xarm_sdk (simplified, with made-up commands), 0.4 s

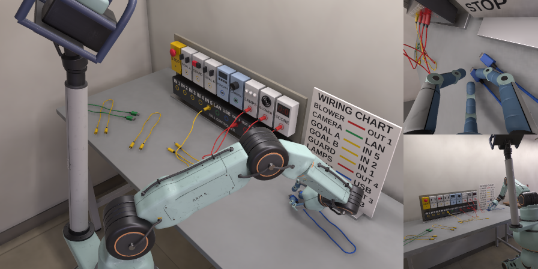R 568 -5 35, 8 78 -62, -6 -61 -79, 22, tips 0 -19 147, 17 10 147, -16 10 147. Base. Camera -272 -687 1044, 45 67 -59, 83 -56 -1
arm.set_servo_cartesian([568.5, -5.4, 35.3, -128.0, 0.1, -5.8])
arm.set_gripper_position(134)
arm.move_thumb(0.0, -19.2, 146.8)
arm.move_index(16.7, 9.5, 146.5)
arm.move_middle(-16.5, 9.8, 146.7)
base.move(0.0, 0.0, 0.0)

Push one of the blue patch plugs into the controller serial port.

arm.set_servo_cartesian([568.1, 0.9, 18.2, -128.0, 0.1, -5.8])
arm.set_gripper_position(132)
arm.move_thumb(0.0, -19.0, 146.8)
arm.move_index(16.6, 9.2, 146.6)
arm.move_middle(-16.1, 9.8, 146.7)
